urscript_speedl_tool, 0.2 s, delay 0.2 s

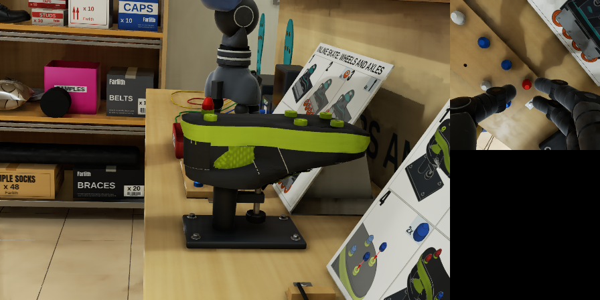R 24 298 1029, 1 100 0, 76 -1 -65, 24, tips 0 -24 176, 15 23 178, -15 22 178. Base. Camera 359, 2 26 97, 100 -7 0

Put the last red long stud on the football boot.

speedl(in_tool([0.003, -0.005, 0.022, 0.00, 0.00, 0.00]), a=5)
rq_move(215)
set_thumb([0.000, 0.000, 0.000])
set_index([0.000, 0.000, 0.000])
set_middle([0.000, 0.000, 0.000])
set_base([0.000, 0.000, 0.00])
